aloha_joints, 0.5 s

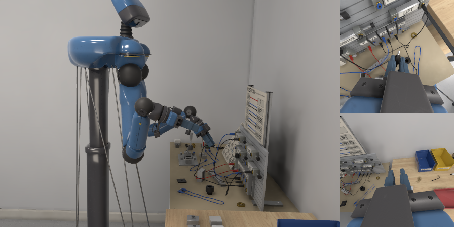R joints 72 9 138 70 -103 -33, 378 -467 498, 92 13 -37, 14 -99 0, 19. L joints -10 -2 124 8 -84 -26, 516 105 280, 57 -24 -78, -57 -81 -16, 14. Torso joints 820. Base. Camera 286 -1824 785, -1 99 -17, 100 1 3
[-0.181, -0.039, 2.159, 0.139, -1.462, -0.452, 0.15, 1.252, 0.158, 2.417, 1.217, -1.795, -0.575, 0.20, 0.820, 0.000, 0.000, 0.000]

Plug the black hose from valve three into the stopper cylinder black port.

[-0.202, 0.025, 2.099, -0.161, -1.444, -0.144, 0.00, 1.252, 0.158, 2.416, 1.217, -1.795, -0.575, 0.20, 0.820, 0.000, 0.000, 0.000]
